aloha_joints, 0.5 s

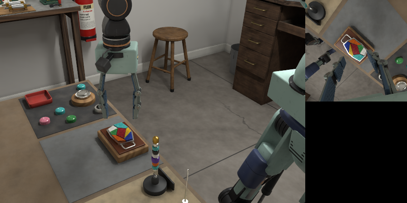R joints 30 37 23 97 -18 49 -73, 532 -121 104, 0 0 -100, 96 -29 0, 66. Torso joints 405. Base. Camera 638 557 548, -24 -82 -52, -96 27 1
[0.531, 0.643, 0.398, 1.698, -0.310, 0.863, -1.279, 0.48, 0.405, 0.000, 0.000, 0.000]

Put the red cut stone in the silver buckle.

[0.541, 0.602, 0.412, 1.682, -0.290, 0.915, -1.295, 1.00, 0.405, 0.000, 0.000, 0.000]
